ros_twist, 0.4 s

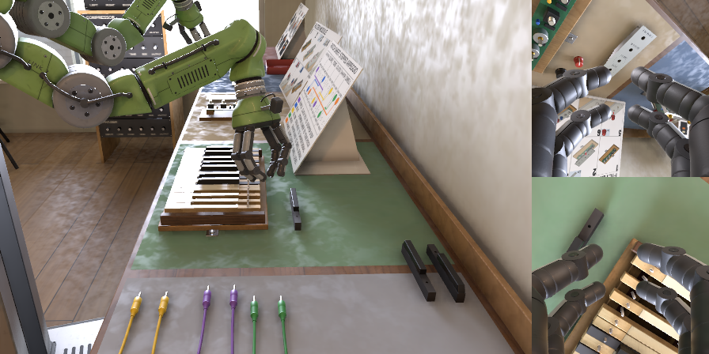R 487 -238 107, 9 -36 -93, -94 -34 4, 27, tips 18 -21 147, 18 22 146, -18 22 147, -18 -22 147. L 482 525 239, 32 42 -85, -44 86 26, 15, tips 19 16 146, 18 -16 146, -18 -16 146, -18 15 146. Base. Camera 250 -1051 486, 25 87 -42, 96 -28 0

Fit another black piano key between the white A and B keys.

right_twist: {linear: {x: 0.127, y: 0.003, z: -0.010}, angular: {x: -0.40, y: -0.08, z: -1.19}}
right_gripper: {position: 0.027}
right_thumb: {thumb_x: 0.000, thumb_y: 0.000, thumb_z: 0.000}
right_index: {index_x: 0.000, index_y: 0.000, index_z: 0.000}
right_middle: {middle_x: 0.000, middle_y: 0.000, middle_z: 0.000}
right_ring: {ring_x: 0.000, ring_y: 0.000, ring_z: 0.000}
left_twist: {linear: {x: 0.000, y: 0.000, z: 0.000}, angular: {x: 0.00, y: 0.00, z: 0.00}}
left_gripper: {position: 0.015}
left_thumb: {thumb_x: 0.000, thumb_y: 0.000, thumb_z: 0.000}
left_index: {index_x: 0.000, index_y: 0.000, index_z: 0.000}
left_middle: {middle_x: 0.000, middle_y: 0.000, middle_z: 0.000}
left_ring: {ring_x: 0.000, ring_y: 0.000, ring_z: 0.000}
cmd_vel: {linear: {x: 0.000, y: 0.000}, angular: {z: 0.000}}
